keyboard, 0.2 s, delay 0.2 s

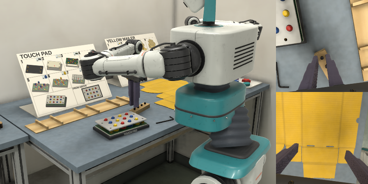R 261 404 1557, 0 100 0, 61 0 -79, 126. L -17 485 1347, 1 100 0, -61 0 79, 20. Base. Camera 1354, 0 30 95, 100 0 0

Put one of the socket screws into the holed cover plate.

L> f4
